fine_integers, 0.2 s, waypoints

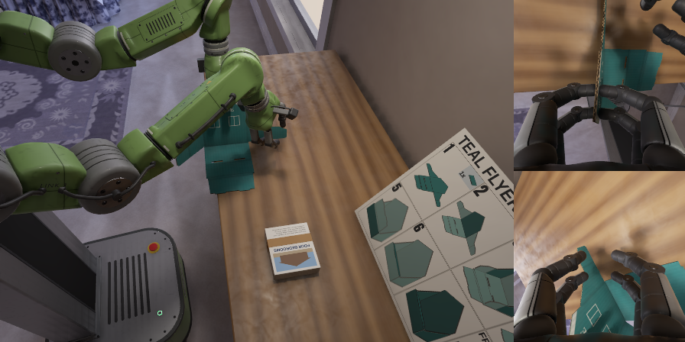R 585 54 840, 37 21 -90, -55 -74 -40, 35, tips 19 -26 147, 18 25 147, -18 26 147, -18 -26 147. L 476 163 861, -1 -16 -99, -13 -98 16, 0, tips 18 5 129, 18 -9 129, -18 -9 129, -18 6 127. Base. Camera 369 -500 1406, 19 60 -78, 96 -28 1
58514,5362,83957,-26195,9190,-4081,3543,1858,-2611,14660,1842,2532,14693,-1842,2584,14677,-1842,-2594,14656,47608,16258,86143,29743,-2002,-54,0,1795,513,12850,1842,-917,12885,-1842,-903,12891,-1842,584,12694,0,0,0

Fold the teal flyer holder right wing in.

61157,7142,83512,-26859,7822,-4452,3553,1858,-2570,14658,1842,2492,14668,-1842,2589,14684,-1842,-2574,14629,47479,16186,85698,29759,-2008,-137,0,1817,-777,11876,1842,1095,11482,-1842,1267,11295,-1842,-1116,11411,-2,-2,1
